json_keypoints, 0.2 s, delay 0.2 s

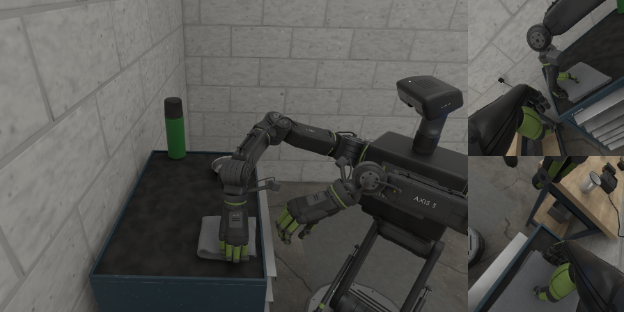R 576 -246 30, -27 -26 -93, 65 67 -37, 60, tips 15 9 125, 21 84 125, 4 84 126, -13 84 122, -27 87 109. L 536 -105 142, 13 -12 -99, -70 69 -17, 26, tips 15 -26 124, 21 -67 125, 4 -68 126, -13 -68 122, -28 -70 109. Camera 1040 188 673, -61 -62 -49, -72 70 2
{"right": {"points": [608.0, -214.4, 141.6, 550.2, -272.4, 45.2, 601.9, -219.0, 15.4], "thumb": [14.9, 9.0, 124.5], "index": [21.5, 84.4, 125.4], "middle": [3.9, 83.7, 125.7], "ring": [-12.6, 84.4, 121.5], "little": [-27.3, 86.9, 109.5]}, "left": {"points": [521.4, -90.5, 260.5, 520.3, -88.9, 138.3, 552.7, -120.6, 146.2], "thumb": [15.3, -26.5, 124.3], "index": [20.8, -67.3, 125.4], "middle": [4.0, -67.7, 125.6], "ring": [-12.9, -68.2, 121.6], "little": [-28.0, -69.9, 108.7]}}

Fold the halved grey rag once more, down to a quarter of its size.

{"right": {"points": [614.7, -220.3, 140.1, 556.4, -278.9, 44.1, 608.7, -224.9, 13.7], "thumb": [15.0, 9.0, 124.5], "index": [21.8, 85.9, 125.4], "middle": [3.4, 84.5, 126.0], "ring": [-12.6, 84.6, 121.6], "little": [-27.2, 86.9, 109.5]}, "left": {"points": [521.9, -90.7, 260.2, 520.5, -88.9, 138.0, 553.2, -121.0, 146.0], "thumb": [15.2, -25.9, 124.8], "index": [20.9, -67.2, 125.5], "middle": [4.1, -67.7, 125.7], "ring": [-12.8, -67.6, 121.7], "little": [-27.9, -70.0, 108.7]}}
